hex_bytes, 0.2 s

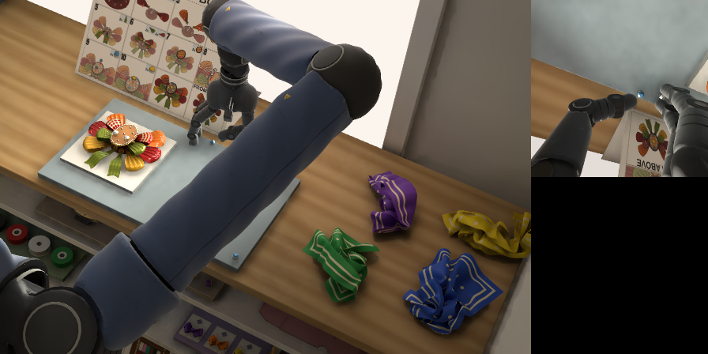R 30 1373 1392, 0 100 0, -99 0 16, 40, tips 0 15 160, 15 78 179, -15 76 180. Camera 1416, 6 73 68, 100 -8 0

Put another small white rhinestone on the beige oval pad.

802801806800800800BDD800800800800800800800800800
